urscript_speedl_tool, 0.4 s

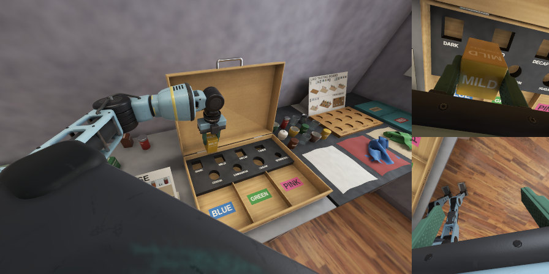R 564 209 87, 0 100 0, 90 0 -43, 110. L 24 445 452, 0 100 -1, 95 1 31, 49. Base. Head 26 43. Camera 1447, 0 68 73, 100 0 0

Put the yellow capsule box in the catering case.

speedl(in_tool([0.000, 0.000, 0.000, 0.00, 0.00, 0.00]), a=5) # right
rq_move(0) # right
speedl(in_tool([0.002, 0.120, 0.147, -0.01, 0.00, -0.03]), a=5) # left
rq_move(155) # left
set_base([0.000, 0.000, 0.000])
set_head([0.00, 0.00])
